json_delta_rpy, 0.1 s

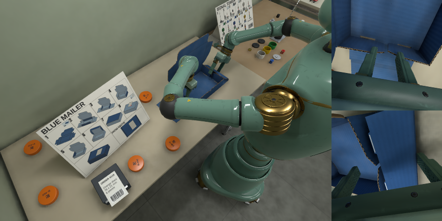R 473 -133 47, -1 46 -89, 2 -89 -46, 110. L 465 151 70, 0 0 -100, -100 -3 0, 36. Base. Camera 54 664 868, 41 -37 -83, -67 -75 1

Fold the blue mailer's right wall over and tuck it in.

{"right": {"position": {"x": 0.0, "y": 3.8, "z": 7.1}, "rotation": {"roll": -0.1, "pitch": -0.1, "yaw": 0.2}}}
